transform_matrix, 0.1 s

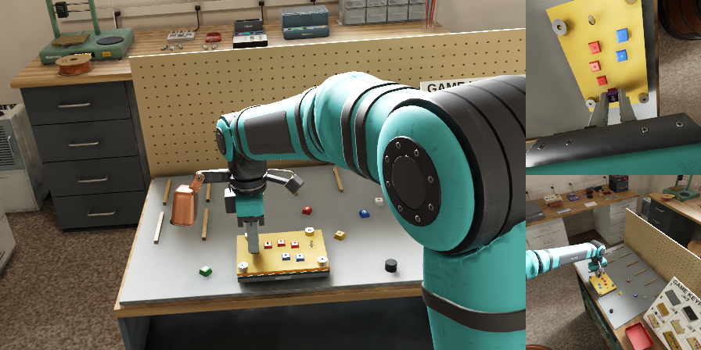R 763 -16 796, 0 1 -100, -92 39 0, 18. Base. Camera -30 287 1412, 81 -34 -49, -42 -91 -6
matrix: -0.385 -0.923 -0.001 0.763 -0.923 0.385 0.008 -0.016 -0.007 0.004 -1.000 0.796; gripper: 0.018
base: 0.000 0.000 0.000

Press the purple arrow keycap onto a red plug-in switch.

matrix: -0.386 -0.923 -0.001 0.763 -0.923 0.386 0.008 -0.016 -0.006 0.004 -1.000 0.796; gripper: 0.017
